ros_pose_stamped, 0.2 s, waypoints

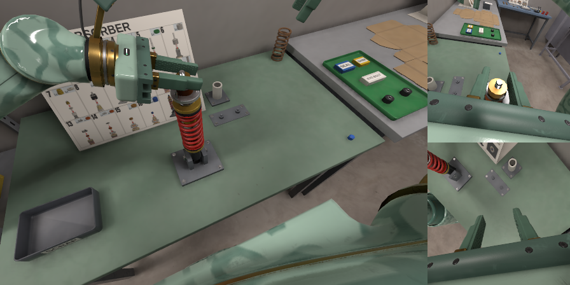R 525 -393 360, 15 30 -94, 88 -48 -1, 50. L 436 -102 330, -14 -93 -34, -99 15 0, 32. Camera 163 -28 544, 50 -21 -84, -39 -92 0
right_pose: {position: {x: 0.5249, y: -0.3929, z: 0.3595}, orientation: {x: -0.847, y: -0.503, z: -0.144, w: 0.090}}
right_gripper: {position: 0.0503}
left_pose: {position: {x: 0.4359, y: -0.1021, z: 0.3303}, orientation: {x: 0.533, y: -0.622, z: 0.374, w: 0.436}}
left_gripper: {position: 0.0323}

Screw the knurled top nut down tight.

right_pose: {position: {x: 0.5252, y: -0.3931, z: 0.3596}, orientation: {x: -0.845, y: -0.508, z: -0.142, w: 0.092}}
right_gripper: {position: 0.0496}
left_pose: {position: {x: 0.4384, y: -0.1023, z: 0.3297}, orientation: {x: 0.570, y: -0.588, z: 0.400, w: 0.412}}
left_gripper: {position: 0.0003}
